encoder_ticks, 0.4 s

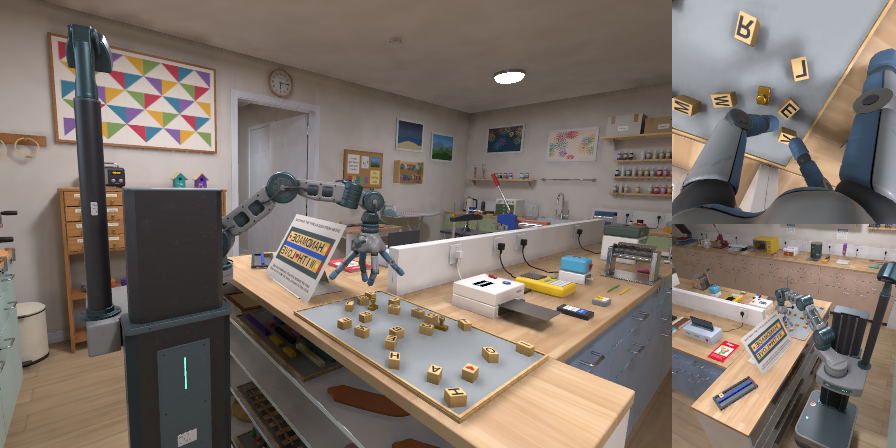R joints 127 -10 43 61 0 76 -98, -268 -568 95, 0 0 -100, 94 -34 0, 26, tips 0 -23 158, 124 0 138, 0 23 158, -124 0 138. Torso joints 576. Base. Camera -1072 177 417, 79 -60 -13, -60 -80 3
3499,1934,2541,2745,2050,2909,937,26,0,-23,158,124,0,138,0,23,158,-124,0,138,576,0,0,2048

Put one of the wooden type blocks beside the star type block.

3502,1931,2529,2809,2050,2857,963,26,0,-22,157,125,0,138,0,23,158,-124,0,139,576,0,0,2048
